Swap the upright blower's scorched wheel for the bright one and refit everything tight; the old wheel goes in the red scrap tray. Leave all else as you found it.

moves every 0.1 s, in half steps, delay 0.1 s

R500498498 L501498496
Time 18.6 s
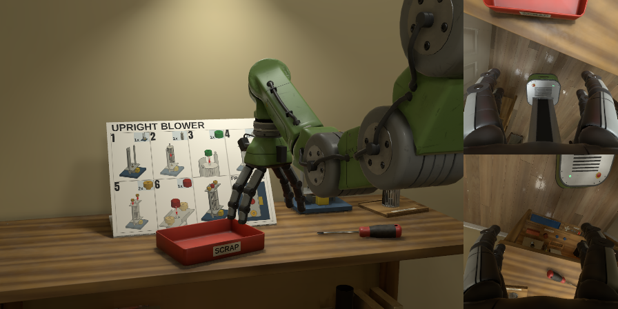C510 R643578540500600500418500442126t518426647i518574647m482574647r482426647e642542468 L516577527500600500582500558126t518574647i518426647m482426647r482574647e540540458

R498494498 L501494496
R499482496e500484502 L500482498e500484502
R501468496e500470500 L498466498e498468502
R500452498e500456502 L499452496e498456502
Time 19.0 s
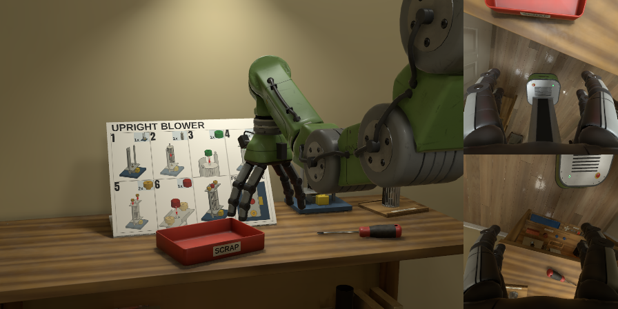C510 R643575540500600499418500442126t518426647i518574647m482574647r482426647e642540468 L516574527500600500582500558126t518574647i518426647m482426647r482574647e540539459

R500446498e500450502 L501448496e500452502
R501450496e500454502 L501450496e500452502
R501456496e500458502 L501454496e500454502
R500458498e500458502 L501458496e500458502
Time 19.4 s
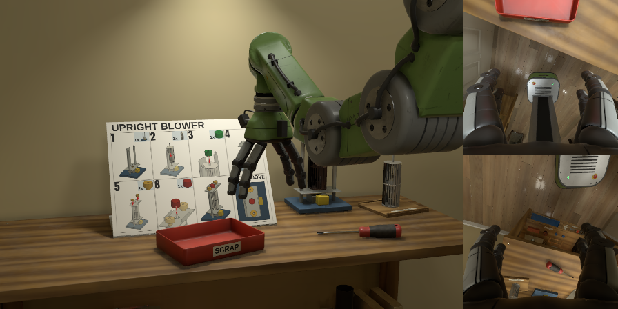C510 R643564540500600500418500442126t518426647i518574647m482574647r482426647e642530468 L516564527500600500582500558126t518574647i518426647m482426647r482574647e540528459

R498456498e500458502 L500456498e500458502
R498456498e500458502 L498456498e498456502
R500460498e500462502 L499460496e500460500
R501470496e500470500 L501470496e500468500
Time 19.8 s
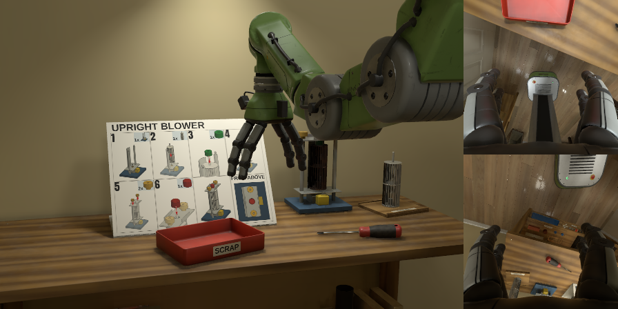C510 R643555540500600500418500442126t518426647i518574647m482574647r482426647e641521468 L516554527500600500582500558126t518574647i518426647m482426647r482574647e540519459

Re498484500 L501484496e500482500
hold
hold
hold
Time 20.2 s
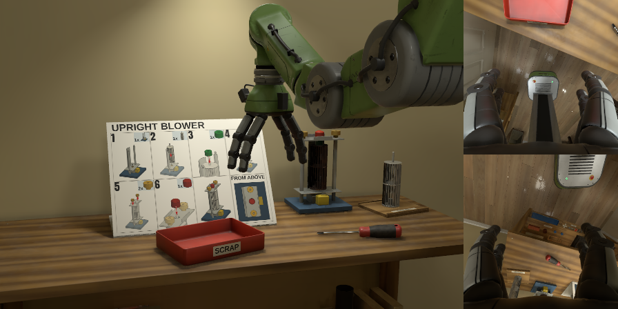C510 R643553540500600499418500442126t518426647i518574647m482574647r482426647e642517468 L516552527500600500582500558126t518574647i518426647m482426647r482574647e540515458

hold
R494496509502506500500t500502500i500498500m500498500r500502500 L484496489500496500500
R485496526502512500500t500508500i500492500m500492500r500508500 L466492477502492500500
R475498544502522500500t500512500i500488500m500488500r500512500 L451490468502488500500e479486480
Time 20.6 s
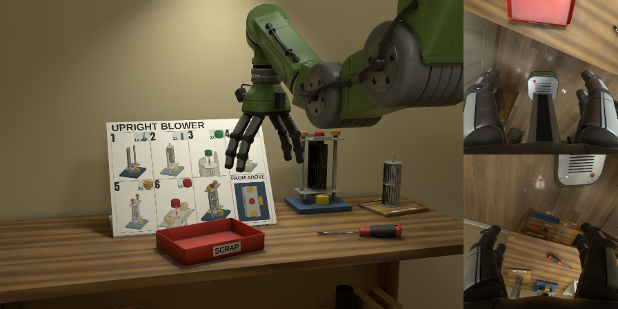C510 R642552542500600500417500445126t518428647i518572647m482572647r482428647e641517469 L514551526500600500580500560126t518574647i518426647m482426647r482574647e539515458

R470496561504534501500t500511500i500489500m500489500r500511500 L445490459500486500500e478478475
R466488571506544503500t500508499i500489499m500489499r500511499 L442490450500484500500e477480469
R465482575506552503500t500505500i500489500m500489500r500511500e488490571 L440492442500484500500e479482463
R467466575506562501500t500505500i500489500m500489500r500511500e487472569 L440488431500482500500e482476458
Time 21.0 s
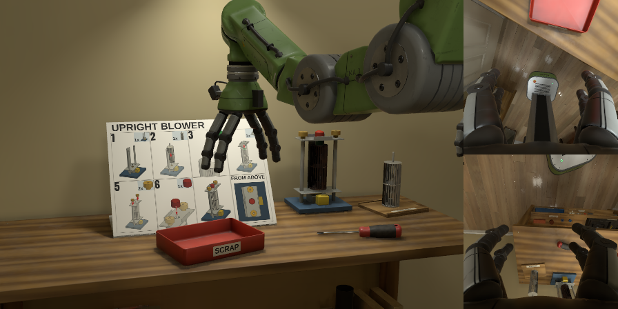C510 R636551557500600502405500470099t518442647i518557647m482557647r482443647e640518482 L501550517500600501573499568126t518574647i518426647m482426647r482574647e535512452

R468452573508566502500t500506500i500488500m500488500r500512500e483464568 L443488424498480500500e484476454
R468442571510568500500t500508500i500489500m500489500r500511500e481456566 L448488419498480500500e489476453
R466440569510568500500t500508500i500488500m500488500r500512500e477450565 L455488416498482500500e493476450
R467446565508562500500t500509500i500488500m500488500r500512500e476452563 L461490415498482500500e497482451
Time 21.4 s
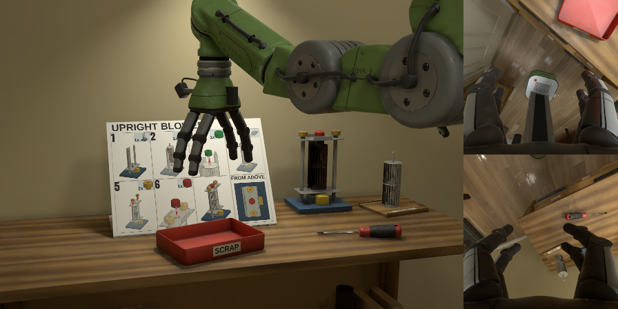C510 R628540575502600506403501525074t518451647i518541647m482541647r482459647e636506500 L488547498500600501561499579126t518574647i518426647m482426647r482574647e532506438

R470456561506552499500t500509500i500488500m500488500r500512500e476456559 L467494418498482500500e500492455
R471470554506540499500t500509500i500488500m500488500r500512500e478466549 L476496426498484500500
R475486544506528499500t500510500i500495500m500495500r500505500e482478539 L483496431498486500500
R484494531504518499500t500512500i500495500m500495500r500505500 L489496441498488500500
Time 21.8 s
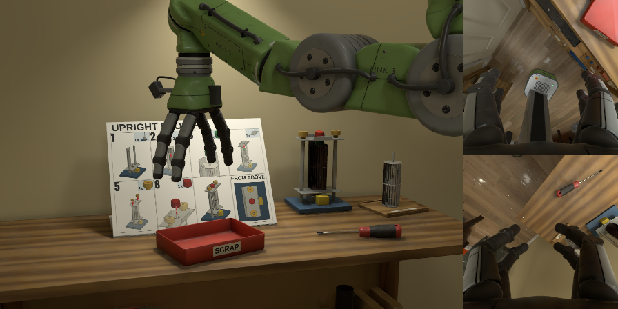C510 R622534586505600507415501552052t518461647i518529647m482529647r482471647e632499509 L483546484500600501552499585126t518574647i518426647m482426647r482574647e532506430

R490496520504510501500t500512500 L493496452498490500500
R496496509t500509498i500482495m500482495r500518495 L497498473
R500496500502502500500t500501500i500499500m500499500r500501500 L500500490
Rt500501501
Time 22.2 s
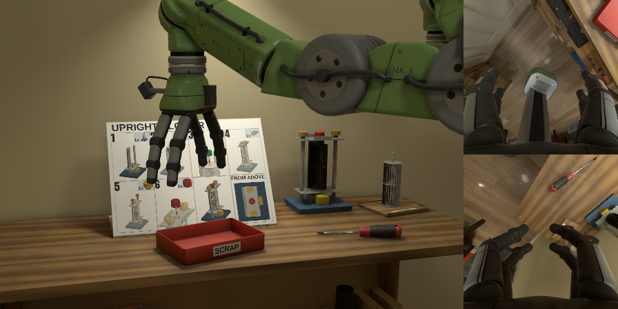C510 R620533591506599508418500558028t518474646i518519645m482519645r482481645e630497514 L481546476500600500547499588126t518574647i518426647m482426647r482574647e534506425

R500500498t500500501
hold
hold
hold
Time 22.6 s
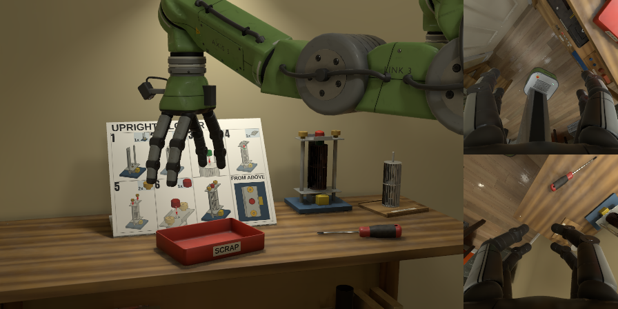C510 R620534591506599508419500558035t518474647i518525647m482525647r482475647e630497514 L481546476501600500547500588126t518574647i518426647m482426647r482574647e534506425

R501496494 L501498494
R502496492 L501496494
hold
hold
hold
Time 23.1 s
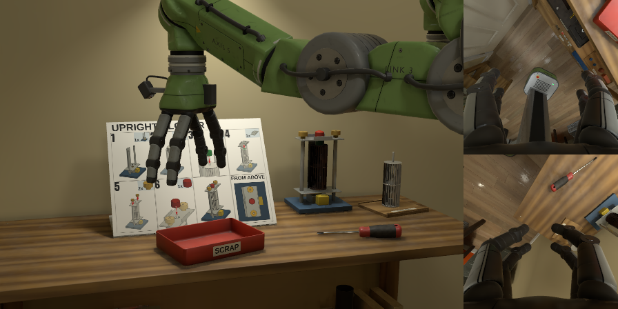C510 R620533590506599508419500558035t518474647i518525647m482525647r482475647e630497513 L481545476501600500547500588126t518574647i518426647m482426647r482574647e534505425

hold
B504498502
L501500496 B511495505
B519492508
B527490511
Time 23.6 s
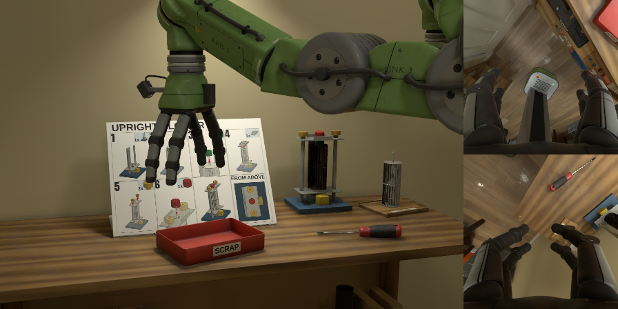C510 R618532592506599509418500557035t518474647i518525647m482525647r482475647e628497519 L480545476501600500546499589126t518574647i518426647m482426647r482574647e533506428

R498504508 B534487514
B540484516
B544482518
B547482520
